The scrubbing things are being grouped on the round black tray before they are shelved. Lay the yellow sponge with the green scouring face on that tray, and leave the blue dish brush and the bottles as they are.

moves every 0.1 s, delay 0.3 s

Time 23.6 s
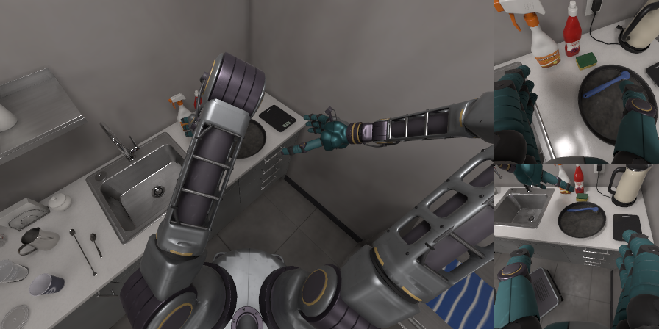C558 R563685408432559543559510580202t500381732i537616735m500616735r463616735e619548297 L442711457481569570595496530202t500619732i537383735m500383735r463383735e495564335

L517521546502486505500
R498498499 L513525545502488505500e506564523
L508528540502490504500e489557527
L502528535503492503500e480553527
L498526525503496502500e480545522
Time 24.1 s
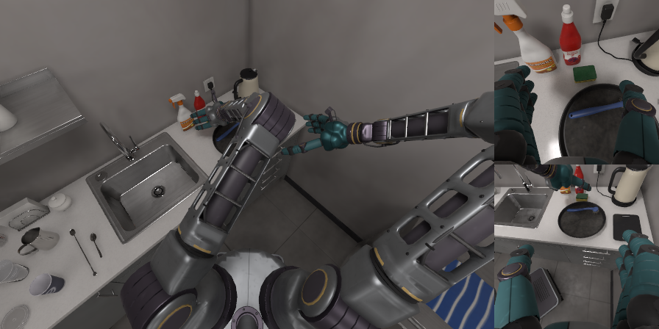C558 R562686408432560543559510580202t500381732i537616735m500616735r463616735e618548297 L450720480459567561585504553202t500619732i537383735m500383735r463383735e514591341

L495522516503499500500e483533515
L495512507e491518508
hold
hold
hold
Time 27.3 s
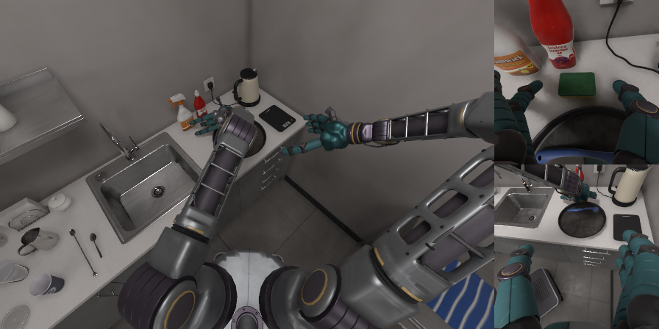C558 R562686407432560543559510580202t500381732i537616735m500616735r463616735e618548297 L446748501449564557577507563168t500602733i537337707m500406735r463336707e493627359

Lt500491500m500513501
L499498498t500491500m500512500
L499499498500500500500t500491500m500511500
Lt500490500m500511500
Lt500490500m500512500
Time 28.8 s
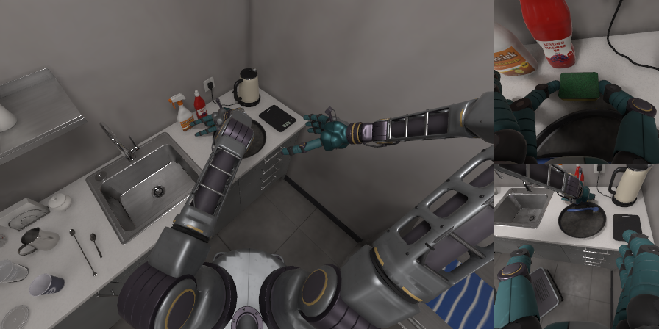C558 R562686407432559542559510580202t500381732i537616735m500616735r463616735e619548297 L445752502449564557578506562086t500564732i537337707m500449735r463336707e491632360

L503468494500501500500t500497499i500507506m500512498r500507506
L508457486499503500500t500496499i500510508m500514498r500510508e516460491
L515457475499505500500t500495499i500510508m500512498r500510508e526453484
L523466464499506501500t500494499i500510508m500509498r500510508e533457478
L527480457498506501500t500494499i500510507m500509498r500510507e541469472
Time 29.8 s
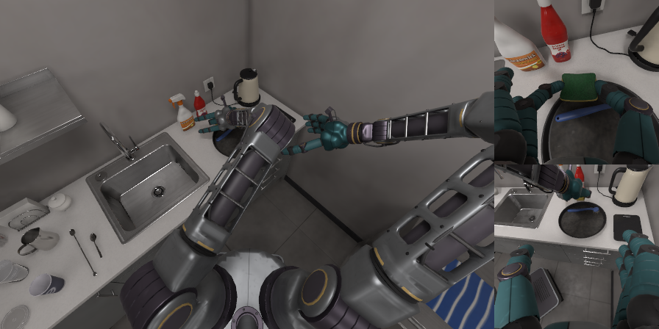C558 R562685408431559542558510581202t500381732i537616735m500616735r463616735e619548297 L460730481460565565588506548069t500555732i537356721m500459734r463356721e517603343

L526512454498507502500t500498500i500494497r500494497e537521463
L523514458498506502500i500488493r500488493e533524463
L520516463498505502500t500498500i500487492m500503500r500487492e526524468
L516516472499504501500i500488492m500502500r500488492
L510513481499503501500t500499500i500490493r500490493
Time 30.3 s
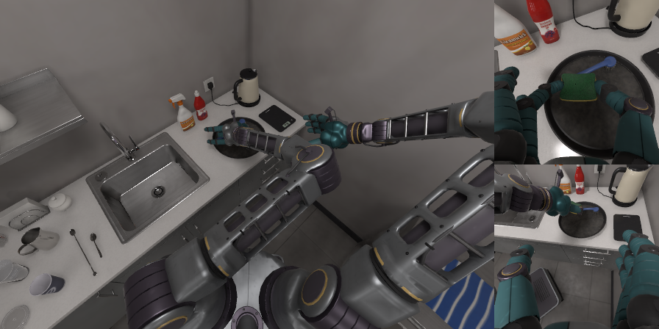C558 R562686408431559542558510581202t500381732i537616735m500616735r463616735e618548298 L476733457471566570594507533070t500555732i537361725m500457735r463361725e547613319

L504507491i500492494m500503499r500492494
Li500494496r500494496
Li500496497r500496497
Lt500496499i500500499m500506498r500500499
Lt500495499m500508498
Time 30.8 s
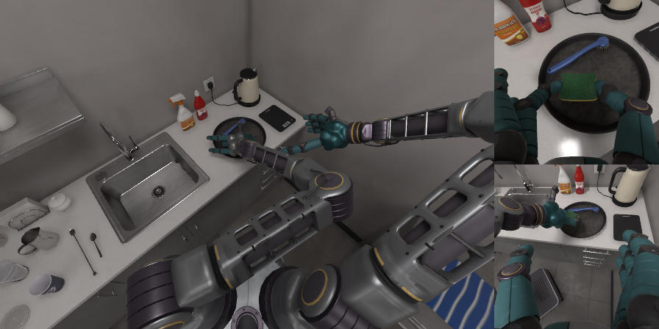C558 R562685408432559542559510580202t500381732i537616735m500616735r463616735e618548298 L483738447474566571596509527073t500556732i537345714m500455735r463345714e558625305

L499500499t500494499i500501501m500509498r500501501
L498508499i500499500r500499500
L498518500t500496500i500499499m500506499r500499499
L498521500t500497500
L498518499t500498500i500502501m500503500r500502501
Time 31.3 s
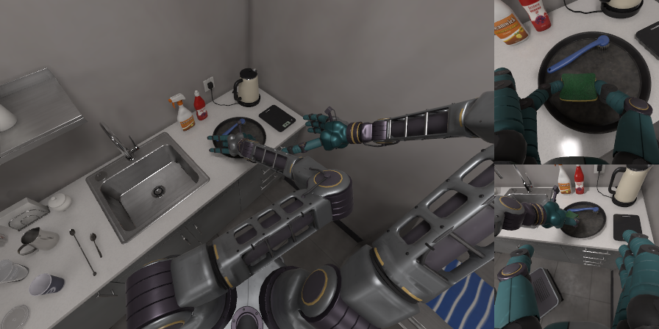C558 R562685408432559542559510580202t500381732i537616735m500616735r463616735e618548298 L483739447474566570596509527070t500555732i537349718m500457734r463349718e558624306

L498512498i500501500r500501500
L499508498t500498500i500500499m500502500
L499504499i500497497r500497497
Lt500499500i500495496r500495496
Li500494496r500494496
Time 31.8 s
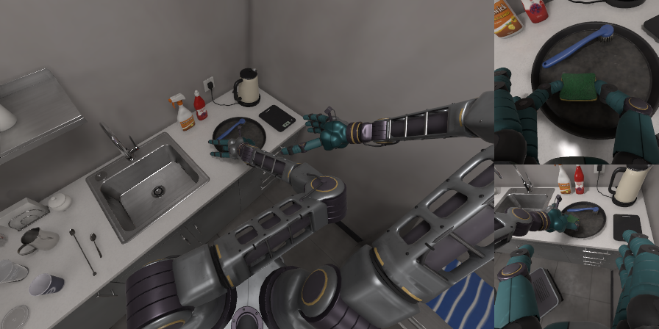C558 R562685408432559542559510580202t500381732i537616735m500616735r463616735e618548297 L483749447473566570596510527071t500555732i537351718m500457735r463351718e558633306

Li500494496m500504499r500494496
Lt500497499
Li500500501m500506498r500501500
Lt500495499i500505504m500508498r500505503
L498499499t500494499i500508506m500509498r500508506
Li500508506m500509498r500509507
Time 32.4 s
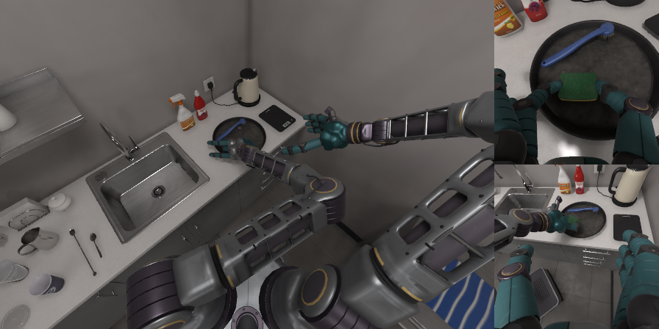C558 R562685408432559542559510580202t500381732i537616735m500616735r463616735e618548298 L483750447474566570596509527074t500557732i537342712m500455735r463343712e558635306

Li500510507r500510507
Li500510507m500506499r500511507
Lt500497500i500506504m500504500
Lt500498500i500501500m500502500r500503502
L499498499t500506500i500491494m500491500r500491494
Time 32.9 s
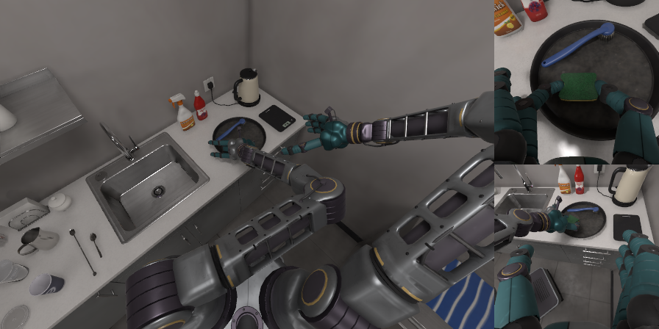C558 R562685408432559542559510580202t500381732i537616735m500616735r463616735e618548298 L483750447474566570596509527069t500555732i537351719m500458734r463353720e558635306

Lt500515500i500482487m500477500r500481487
L499497500t500518500i500481485m500474500r500480485
L500492497t500517500i500487489m500477499r500484488
L502483492t500509500m500489499
L504472486t500503500i500494494m500497500
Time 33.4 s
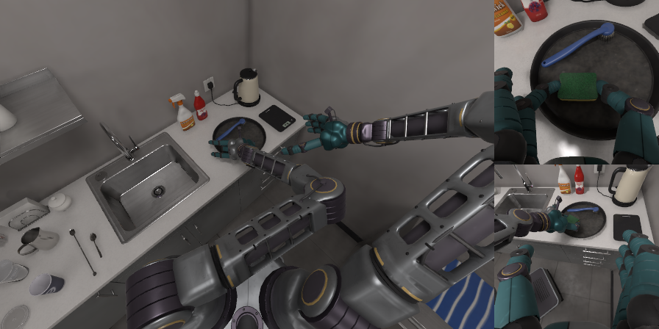C558 R562685408432559542559510580202t500381732i537616735m500616735r463616735e618548298 L483750447474566570596509527085t500561732i537348717m500447735r463351719e558635306

L506463479i500495495
L508459473m500501500
L510460469i500494495
L510464468
L507476477i500496496
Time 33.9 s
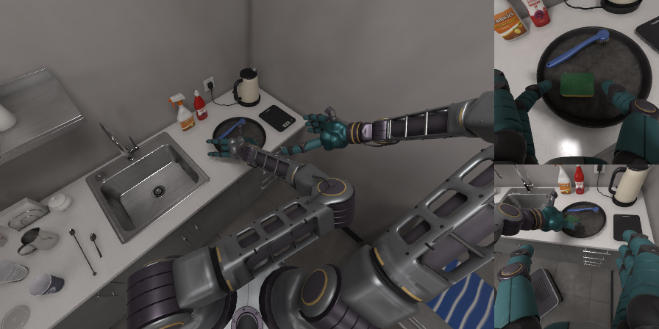C558 R562685408432559542558510581202t500381732i537616735m500616735r463616735e618548297 L485740442474566571596509527120t500575732i537340710m500427735r463335706e561626300

L502489490i500500499
Li500501501
hold
hold
hold
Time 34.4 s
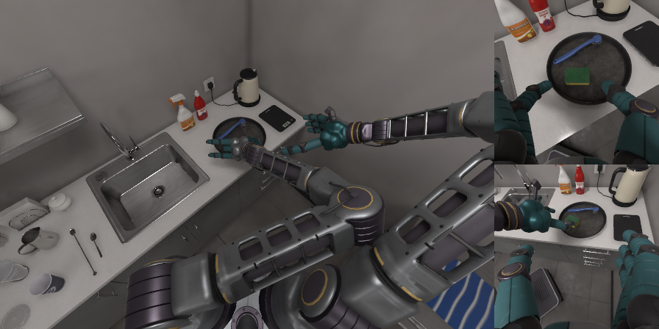C558 R562685408432559542558510581202t500381732i537616735m500616735r463616735e618548299 L489725430474566571596509527119t500575732i537336706m500428734r463335706e564612288

hold
hold
L499499498
hold
hold
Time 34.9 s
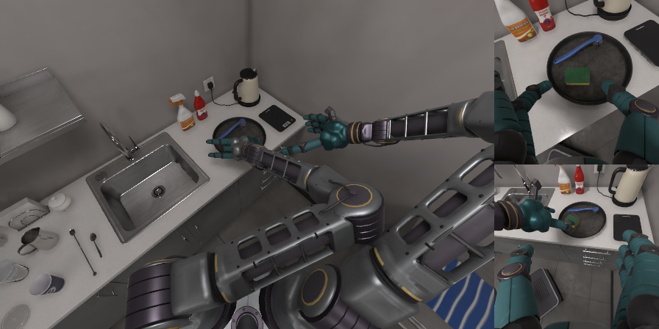C558 R562685408432559542559510580202t500381732i537616735m500616735r463616735e618548298 L489725430474566570596509527119t500575732i537336707m500428734r463335706e564610289

hold
hold
hold
hold
hold
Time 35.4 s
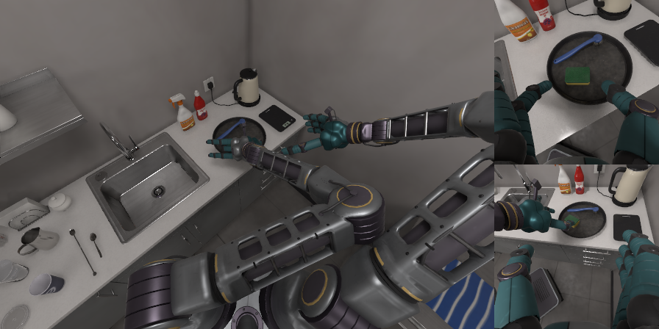C558 R562685408432559542559510580202t500381732i537616735m500616735r463616735e618548298 L489725430474566570596509527119t500575732i537336707m500428734r463335706e564610288

hold
hold
hold
hold
hold
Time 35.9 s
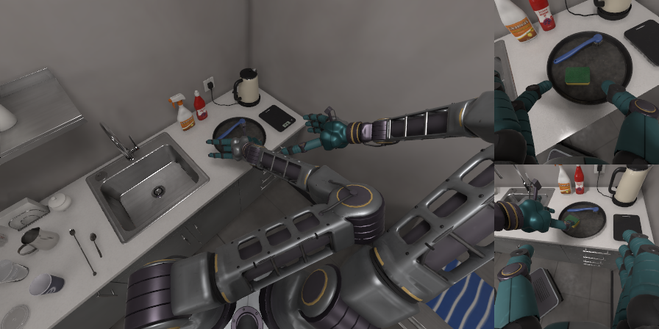C558 R562685408432559542559510580202t500381732i537616735m500616735r463616735e618548298 L489725430474566570596509527119t500575732i537336707m500428734r463335706e564610288

done
